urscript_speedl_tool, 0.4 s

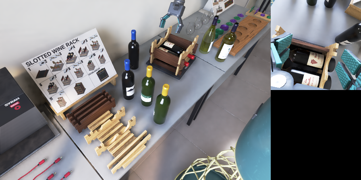R 213 608 988, -28 87 -41, -81 2 58, 100. Base. Camera 1708, 0 77 63, 100 0 0

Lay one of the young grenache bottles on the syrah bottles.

speedl(in_tool([0.097, 0.200, 0.043, 0.01, 0.71, -0.03]), a=5)
rq_move(28)
set_base([0.000, 0.000, 0.000])
